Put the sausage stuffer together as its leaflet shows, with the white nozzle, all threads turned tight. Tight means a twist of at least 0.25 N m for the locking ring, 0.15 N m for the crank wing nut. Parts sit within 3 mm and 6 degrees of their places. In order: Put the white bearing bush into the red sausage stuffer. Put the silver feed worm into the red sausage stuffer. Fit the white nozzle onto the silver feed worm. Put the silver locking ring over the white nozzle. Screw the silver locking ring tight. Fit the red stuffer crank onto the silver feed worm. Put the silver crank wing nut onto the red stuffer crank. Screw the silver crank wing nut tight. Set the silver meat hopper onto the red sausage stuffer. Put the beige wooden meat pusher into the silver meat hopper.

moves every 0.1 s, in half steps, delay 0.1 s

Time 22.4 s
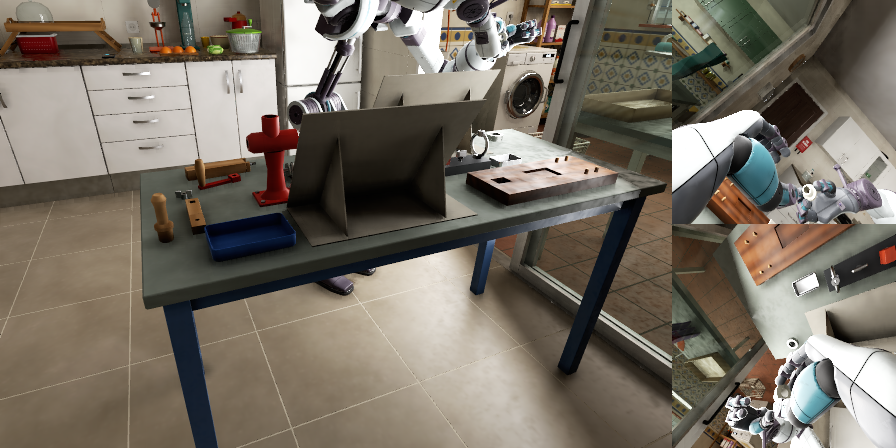C528 R620523592556494582510599500020t521539653i534579655m508581654e480471515 L641522622444500417420526554045t522475653i534410655m509409654e622578780

L500500500
hold
E508498
E531493
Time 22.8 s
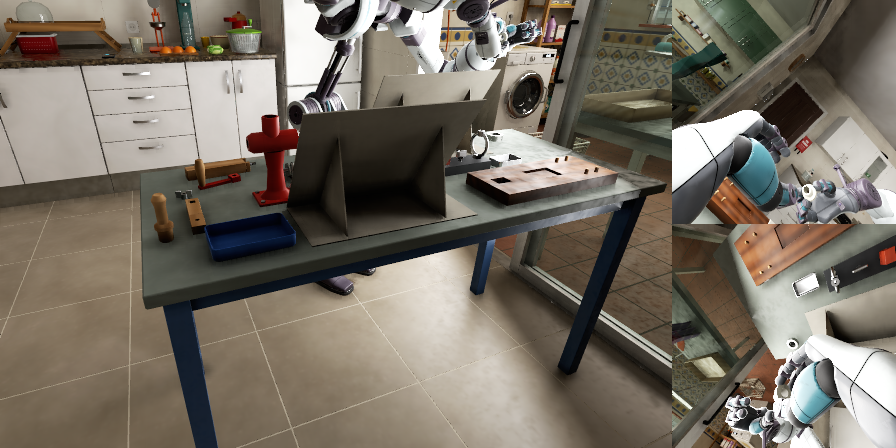C528 R620523592556494582510599500020t521539653i534579655m508581654e480470515 L641522621444500417420526554045t522475653i534410655m509409654e622578780

E564485
E596477
E617472
E620472
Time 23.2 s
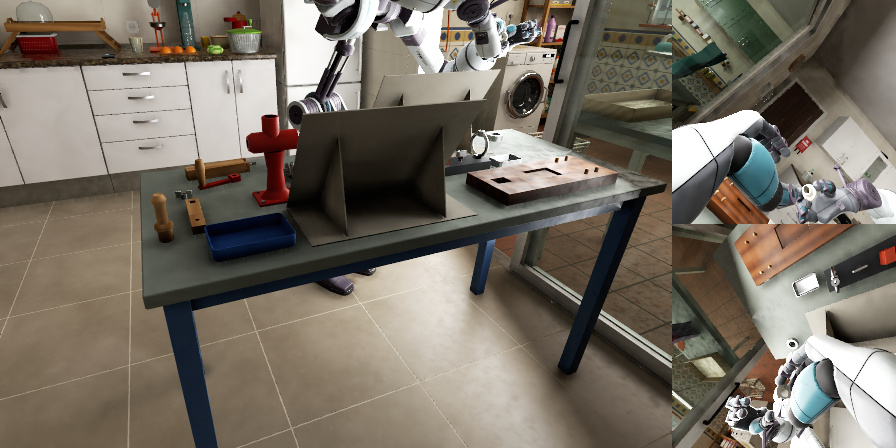C528 R620523592556494582510599500020t521539653i534579655m508581654e480470515 L641522621444500417420526554045t522475653i534410655m509409654e622579780

Rt502531488 E606475
E575483
hold
hold
